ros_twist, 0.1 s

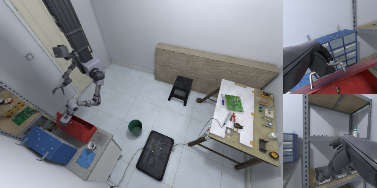R 458 -281 195, 67 47 -57, 74 -35 58, 96, tips 15 -12 123, 26 105 124, 5 106 125, -16 106 122, -40 102 103. L 601 240 274, 34 -31 -89, -93 -25 -27, 21, tips 14 -27 125, 22 -63 126, 5 -63 125, -12 -63 122, -32 -64 110. Base. Camera 420 1265 1419, -42 -44 -80, -65 75 -7

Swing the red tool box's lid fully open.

right_twist: {linear: {x: 0.000, y: 0.000, z: 0.000}, angular: {x: 0.00, y: 0.00, z: 0.00}}
right_gripper: {position: 0.096}
right_thumb: {thumb_x: 0.000, thumb_y: 0.000, thumb_z: 0.000}
right_index: {index_x: 0.000, index_y: 0.000, index_z: 0.000}
right_middle: {middle_x: 0.000, middle_y: 0.000, middle_z: 0.000}
right_ring: {ring_x: 0.000, ring_y: 0.000, ring_z: 0.000}
right_little: {little_x: 0.000, little_y: 0.000, little_z: 0.000}
left_twist: {linear: {x: 0.167, y: 0.048, z: 0.051}, angular: {x: 0.08, y: 0.57, z: -0.02}}
left_gripper: {position: 0.019}
left_thumb: {thumb_x: 0.009, thumb_y: -0.008, thumb_z: 0.002}
left_index: {index_x: 0.000, index_y: 0.000, index_z: 0.000}
left_middle: {middle_x: 0.000, middle_y: 0.000, middle_z: 0.000}
left_ring: {ring_x: 0.000, ring_y: 0.000, ring_z: 0.000}
left_little: {little_x: 0.000, little_y: 0.000, little_z: 0.000}
cmd_vel: {linear: {x: 0.000, y: 0.000}, angular: {z: 0.00}}
